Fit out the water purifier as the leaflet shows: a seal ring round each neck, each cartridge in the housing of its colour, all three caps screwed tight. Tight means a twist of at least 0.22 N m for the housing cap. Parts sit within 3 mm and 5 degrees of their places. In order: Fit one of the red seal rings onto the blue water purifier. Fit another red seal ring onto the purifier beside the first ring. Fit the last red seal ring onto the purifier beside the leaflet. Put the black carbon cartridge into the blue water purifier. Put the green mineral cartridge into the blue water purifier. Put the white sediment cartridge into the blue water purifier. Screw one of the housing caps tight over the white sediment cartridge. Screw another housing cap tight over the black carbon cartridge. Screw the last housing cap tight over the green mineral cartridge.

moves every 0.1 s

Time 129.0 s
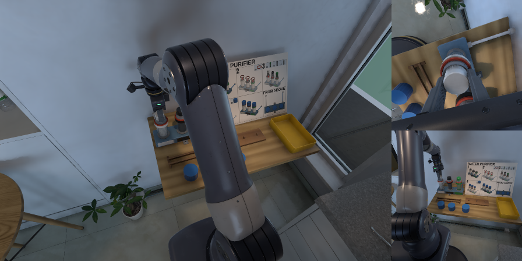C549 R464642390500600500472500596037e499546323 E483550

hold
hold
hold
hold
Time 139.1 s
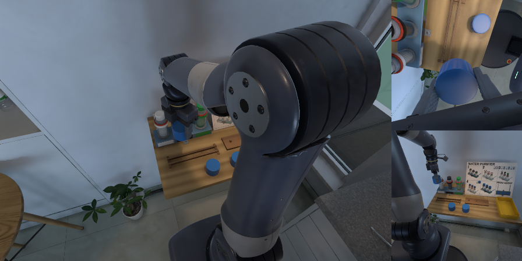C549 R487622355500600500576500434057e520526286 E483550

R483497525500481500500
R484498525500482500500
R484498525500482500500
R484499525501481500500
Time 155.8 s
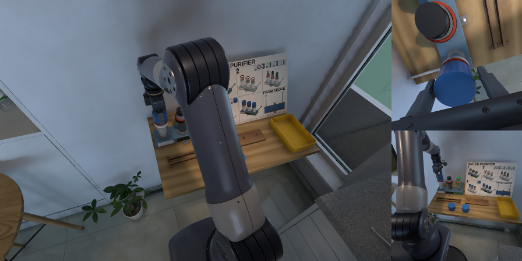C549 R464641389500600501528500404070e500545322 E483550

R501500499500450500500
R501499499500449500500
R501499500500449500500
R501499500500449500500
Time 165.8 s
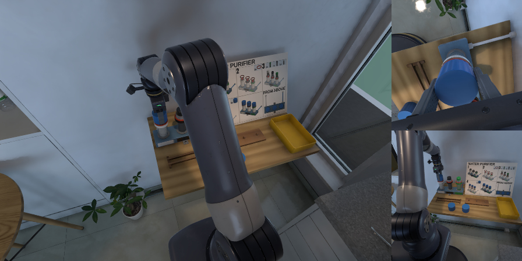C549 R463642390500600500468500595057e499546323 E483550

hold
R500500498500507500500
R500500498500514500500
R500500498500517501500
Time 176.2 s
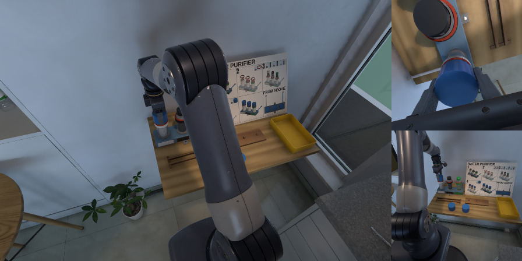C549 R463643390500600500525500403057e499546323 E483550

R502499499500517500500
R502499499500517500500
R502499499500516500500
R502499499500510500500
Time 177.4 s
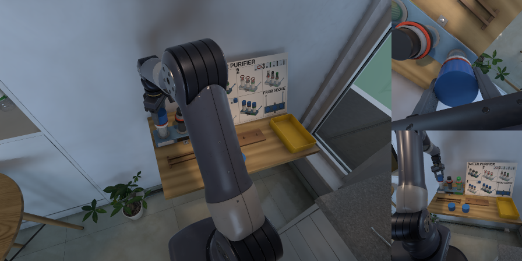C549 R463643390500600500471500404057e499546323 E483550

R502500498500518500500
R502500498500518500500
R502500498500517500500
R502500498500517500500
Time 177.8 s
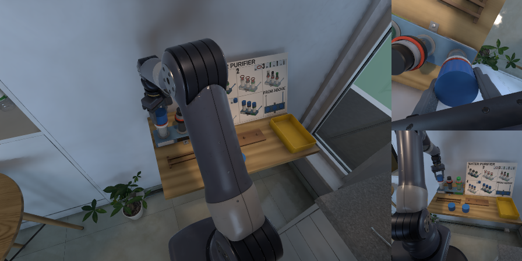C549 R463643390500600500444500417057e499546323 E483550

R502500498499517500500
R502500498499517500500
R502500498500517500500
R502500498500517500500
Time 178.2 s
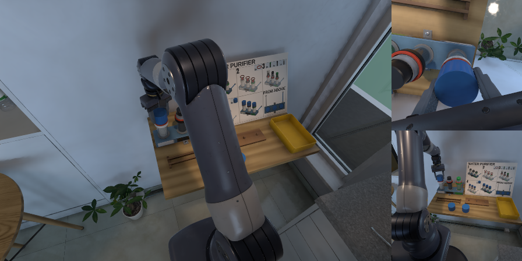C549 R463643390500600500424500435057e499546323 E483550

R502500498500517500500
R502500498500517500500
R502500498500517500500
R502500498500516500500
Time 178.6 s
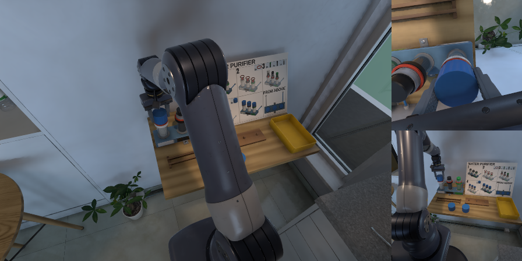C549 R463643390500600500410500456057e499546323 E483550

R501500498500510500500
hold
hold
R502500498500507500500
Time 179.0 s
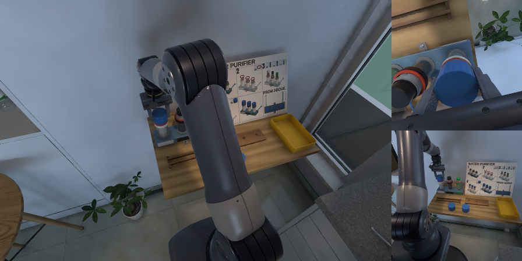C549 R463643390500600500406500465057e499546323 E483550

R502500498500515500500
R502500498500517500500
R502500498500517500500
R501500498500517500500
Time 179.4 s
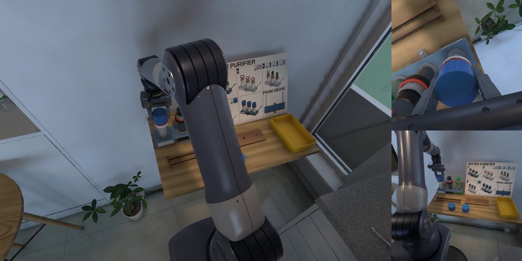C549 R463643390500600500401500488057e499546323 E483550

R501500498500517500500
R501500498500517500500
R501500498500517500500
R501500498500517500500
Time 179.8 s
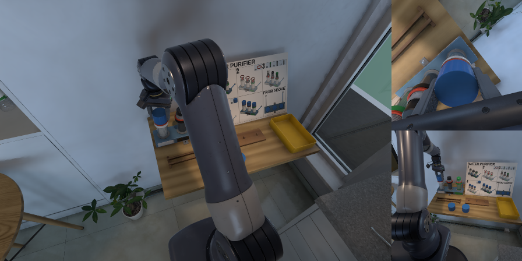C549 R463643390500600500401500514057e499546323 E483550

R501500498500517500500
R501500498500518500500
R501500498500518500500
R501500498500517500500
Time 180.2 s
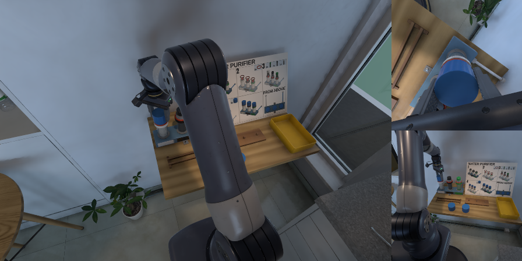C549 R463643390500600500408500539057e499546323 E483550

R501500498500517500500
R501500498500517500500
R501500498500517500500
R501500498500517500500
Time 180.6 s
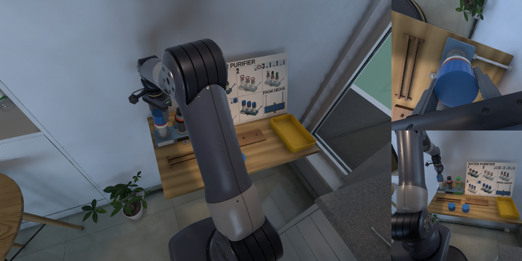C549 R463643390500600500419500559057e499546323 E483550

R501500498500516501500
R501500498500510501500
R501500498500503500500
hold
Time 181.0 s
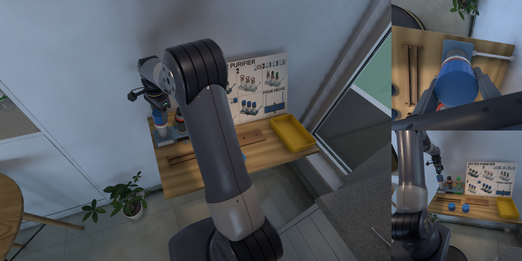C549 R463643390500600500432500573057e499546323 E483550

hold
R501500498500507500500
R501500498500514500500
R501500498500517500500
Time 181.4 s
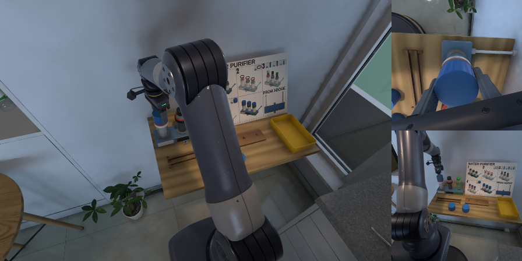C549 R463643390500600500442500582057e499546323 E483550

R501500498500517500500
R501500498500517500500
R501500498500517500500
R501500498500517500500
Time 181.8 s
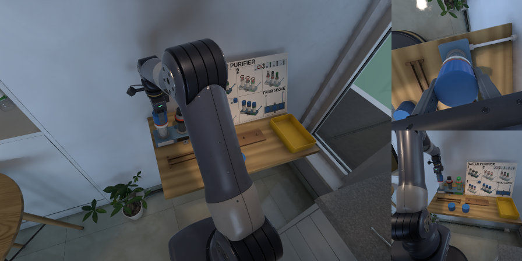C549 R463643390500600500466500594057e499546323 E483550

R501500498500517500500
R501500498500517500500
R501500498500517500500
R501500498500517500500
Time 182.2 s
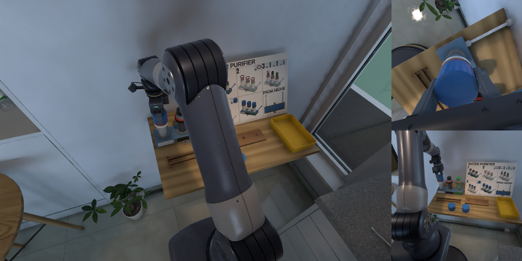C549 R463643390500600500488500599057e499546323 E483550

R500500498500517500500
R501500499500518500500
R501500499500517500500
R501501499500517500500
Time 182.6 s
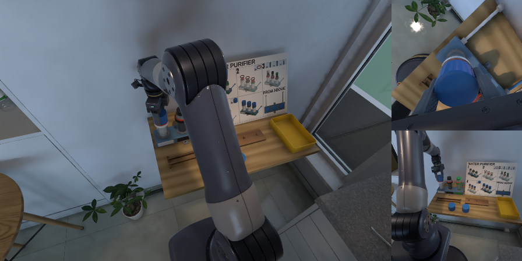C549 R463643390500600500517500598057e499546323 E483550

R501501498500517501500
R501501499500517501500
R501501499500516500500
R501500499500510500500
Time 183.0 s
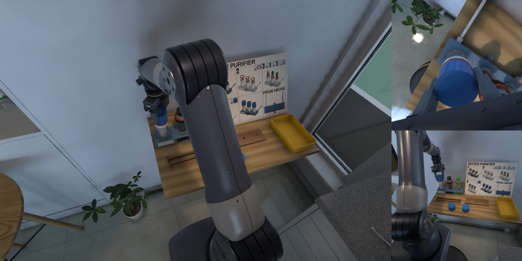C549 R463643390499600500539500592057e499546323 E483550

hold
hold
R501500499500506500500
R501500499500512500500
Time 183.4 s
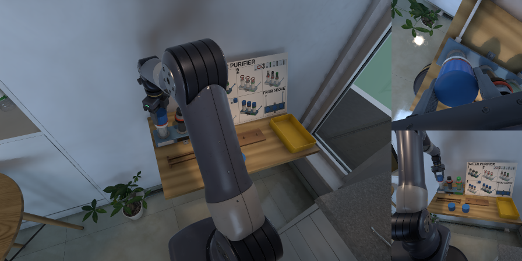C549 R463643390500600500547500588057e499546323 E483550

R501500499500515500500
R501500499500515500500
R501500499500515500500
R501500499500515500500
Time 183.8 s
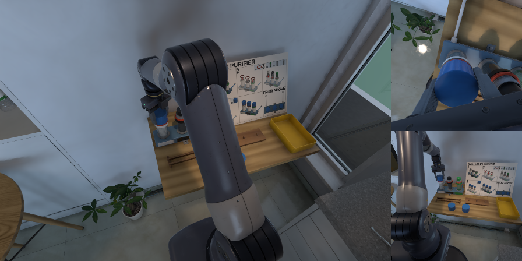C549 R463643390500600500566500575057e499546323 E483550

R501500499500515500500
R501500499500514500500
R501500499500509500500
hold
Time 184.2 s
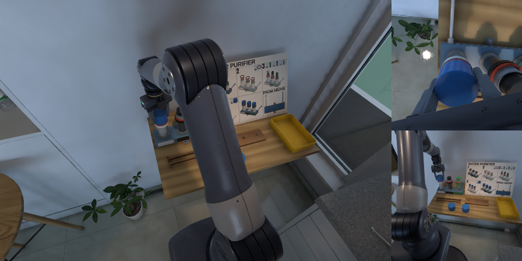C549 R463643390500600501578500563057e499546323 E483550

hold
R501500499500499500513
hold
hold
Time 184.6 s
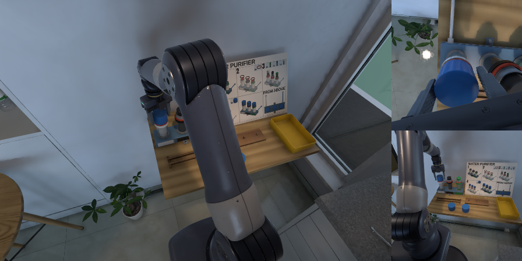C549 R463644389500600500577500563068e499546323 E483550

hold
R501499499500497500500
R501499499500479500500
R500499499500459500500
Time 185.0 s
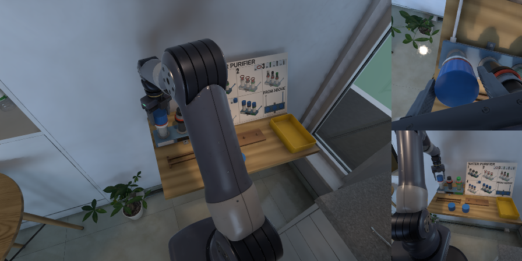C549 R463644389500600500568500573070e499546323 E483550

R501499500500451500500
R501500500500449500500
R501500499500449500500
R501499499500449500500
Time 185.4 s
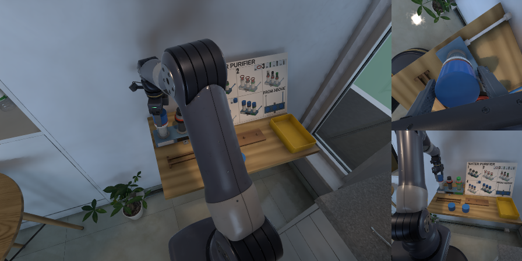C549 R463644389500600500488500599070e499546323 E483550

R501499499500449500500
R501499499500449500500
R501499499500449500500
R501499500500449500500
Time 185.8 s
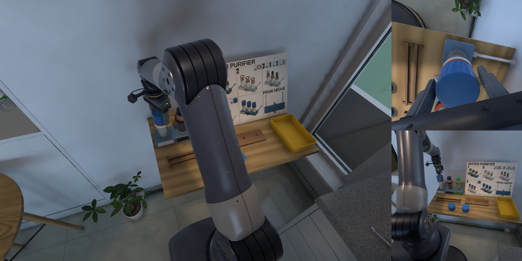C549 R463644389500600500422500562070e499546323 E483550

R501499500500450500500
R501499499500449500500
R501499499500449500500
R501499499500449500500
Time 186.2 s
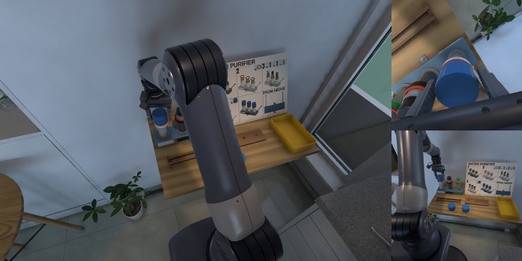C549 R463644390500600500401500489070e499546323 E483550

R501499500500449500500
R501500500500450500500
R501500499500450500500
R501499499500449500500
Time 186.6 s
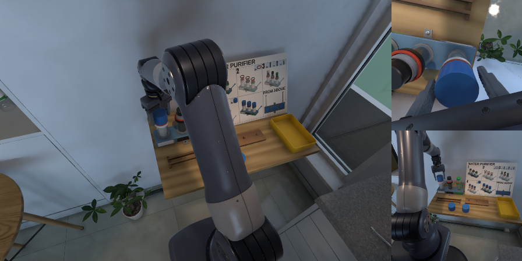C549 R463644390500600500429500430070e499546323 E483550

R501499499500449500500
R501499499500448500500
R501499499500449500500
R501499500500449500500
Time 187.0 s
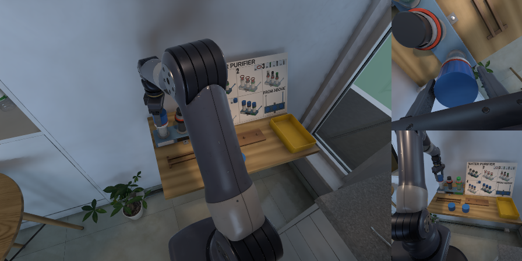C549 R463644389500600500509500400070e499546323 E483550

R501499500500449500500
R501499499500449500500
R501499499501449500500
R501500499501449500500
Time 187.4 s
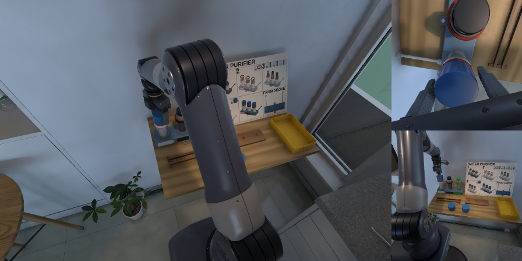C549 R463644389500600500570500428070e499546323 E483550

R501500499500449500500
R501499499500449500500
R501499499500449500500
R501499499500453500500
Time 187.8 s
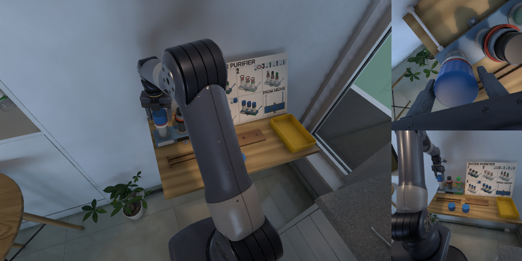C549 R463644389500600500600500498070e499546323 E483550

R501499500500471500500
R501499500500490500500
hold
hold
R501497499
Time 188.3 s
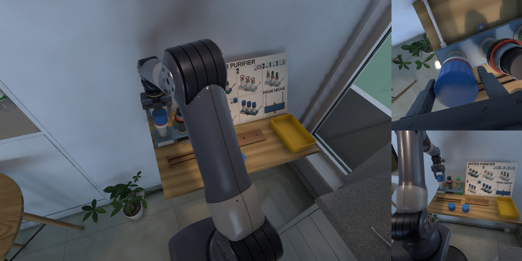C549 R463644390500600500597500524070e499546323 E483550

R501496499500500501497
R501496499
R501498499500500500497
hold
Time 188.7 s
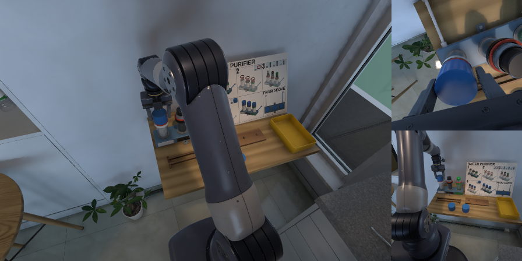C549 R463643389500600500597500524065e499546323 E483550

R501500499500500500497
hold
R501499499500500500497
hold
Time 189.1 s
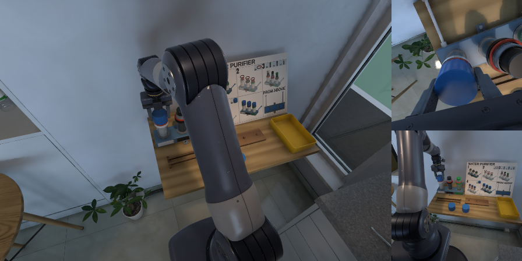C549 R463643389500600500597500524059e499546323 E483550

R501499499500500500497
hold
R501499499500500500497
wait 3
R501499499500507500500
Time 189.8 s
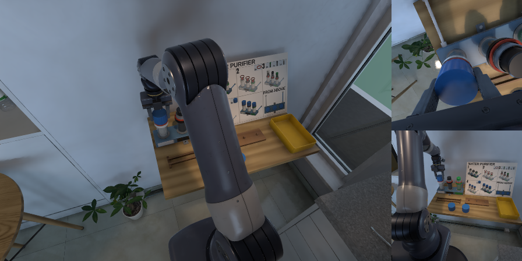C549 R463643389500600500597500524057e499546323 E483550

R501499499500515500500
R501499499500517500500
R501499499500517500500
R501499499500517500500
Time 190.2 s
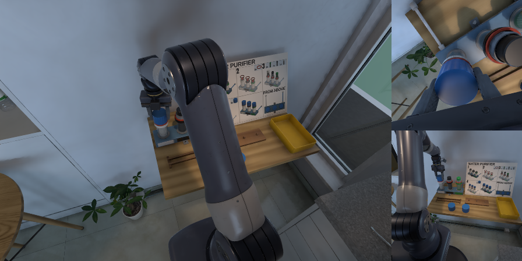C549 R463643389500600500600500500057e499546323 E483550

R501499499500518500500
R501499500500517500500
R501499500500517500500
R501499500500517500500
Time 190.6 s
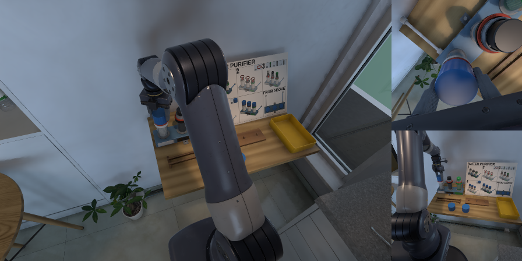C549 R463643389500600500597500474057e499546323 E483550

R501499500500517500500
R501499500500517500500
R502499500500517500500
R502499500500517500500
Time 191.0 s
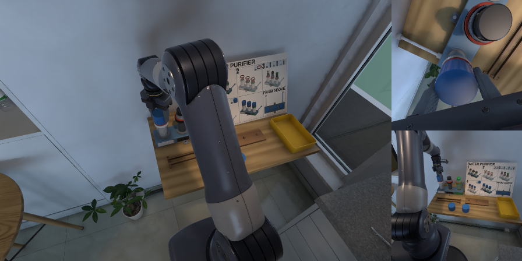C549 R463643389500600500587500450057e499546323 E483550

R502499500500516500500
R502499499500510500500
hold
hold
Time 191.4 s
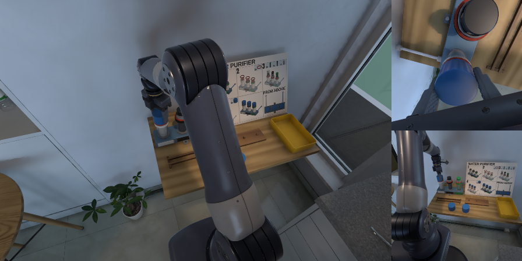C549 R463643389500600500577500437057e499546323 E483550

R502499499500507500500
R502499499500514500500
R502499499500516500500
R502499499500517500500
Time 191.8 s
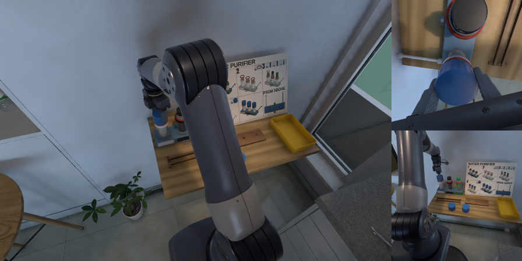C549 R463643389500600500566500425057e499546323 E483550

R502500499500517500500
R502500499500517500500
R502500499500517500500
R502500499500517500500
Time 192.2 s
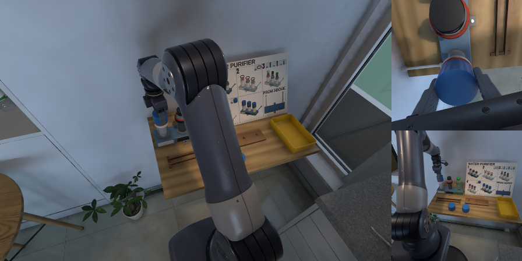C549 R463643389500600500544500410057e499546323 E483550

R502500499500517500500
R502500499500517500500
R502500499500518500500
R502500498500519500500
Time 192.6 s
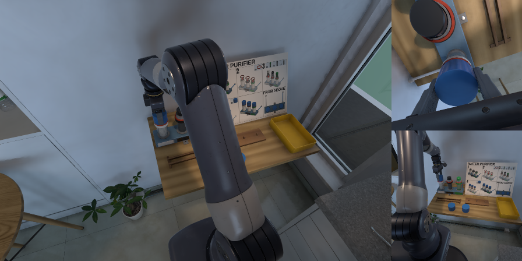C549 R463643390500600500524500403058e499546323 E483550

R501500498500519500507
R502500498500517500500
R502500498500511500500
hold
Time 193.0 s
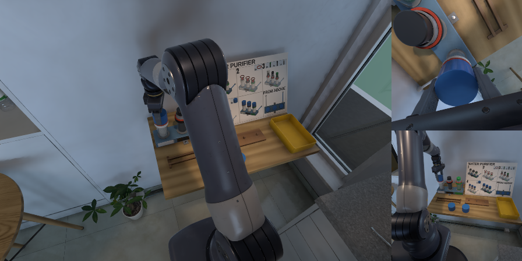C549 R463643389500600500499500400057e499546323 E483550

hold
hold
R502499498500501500507
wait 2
R502499498500506500500
